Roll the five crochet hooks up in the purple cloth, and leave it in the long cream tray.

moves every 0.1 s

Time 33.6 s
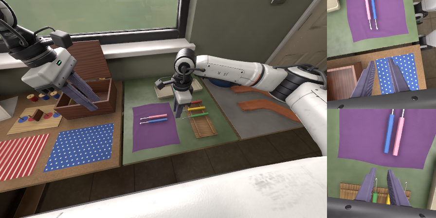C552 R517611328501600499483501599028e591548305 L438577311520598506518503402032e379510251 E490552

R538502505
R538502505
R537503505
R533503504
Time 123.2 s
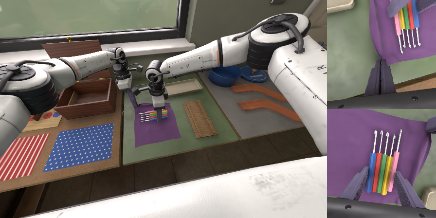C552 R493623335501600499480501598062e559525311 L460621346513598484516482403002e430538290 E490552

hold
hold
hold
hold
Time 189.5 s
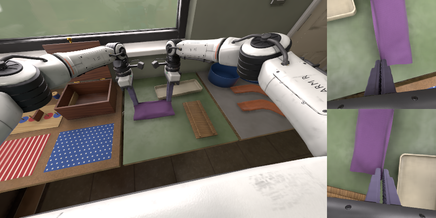C552 R508618357494598479481520596006e559533312 L462617346512598486516484403002e428536290 E490552

R500505502501501500500 L500506501
R500502501 L500503500501500500500
R501501500 L500501500
hold
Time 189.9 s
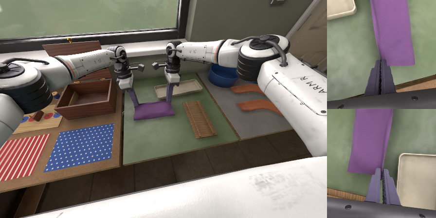C552 R508619357494598480482519597006e559534312 L462619347513598487516485402002e427537290 E490552

hold
R500502499 L500502499499500500500
R500504498499500500500 L500504498
R501507497498499500500 L501507497498500500500
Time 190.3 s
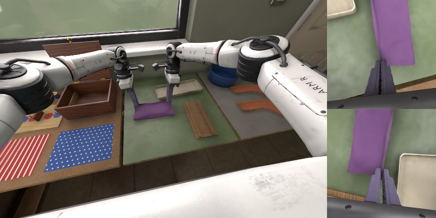C552 R508620357494598479482519596006e559535312 L462620346513598486516484403002e428538290 E490552

R500508496498499500500 L501509496
R500507496498500499500 L502508495498501500500
R500505497 L501506496
hold
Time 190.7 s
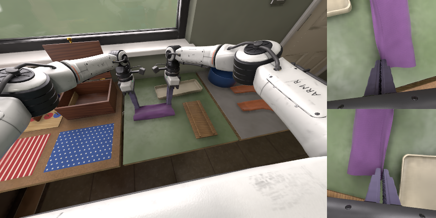C552 R508623355495597477481522596006e558537312 L463623345513598484516482403002e429540290 E490552

hold
R500500500
hold
R500500500500500500510 L500500500500500499512
hold
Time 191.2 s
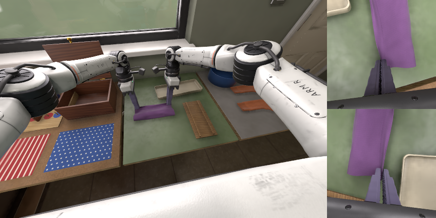C552 R508624355495597477481522596007e558537312 L463623344513598484516482403002e429540290 E490552

hold
hold
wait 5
R500498500 L500497501
R500495501 L499494501500500500504
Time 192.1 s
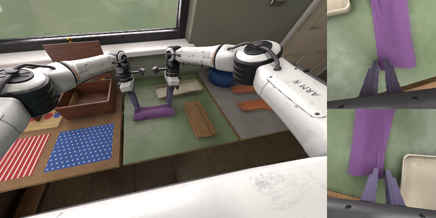C552 R508623355495597477481522596016e558537312 L463623345514598484515482403014e429540290 E490552

R499491502501500501500 L499491501501499501500
R499489502502500501505 L499489502502499501500
R500488503 L498487503
R500488503501500500500 L498488502501500500505
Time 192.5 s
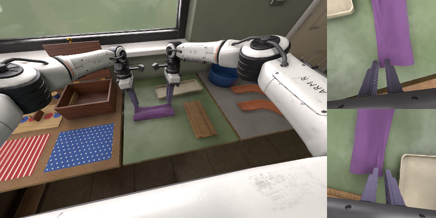C552 R508619356494597479481520596016e559534312 L462618345513598486516484403018e427537290 E490552

R499491502501500500500 L499491501501500500500
R500494501501500500505 L499494501501500500497
R500497500500500500497
L500499500
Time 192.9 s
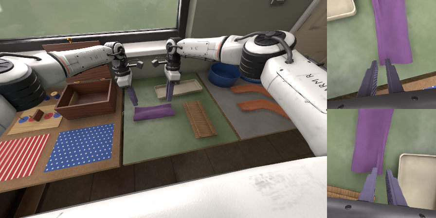C552 R508616357494598480481519596021e560532312 L462615346513598487516485402019e425535289 E490552

hold
hold
hold
hold
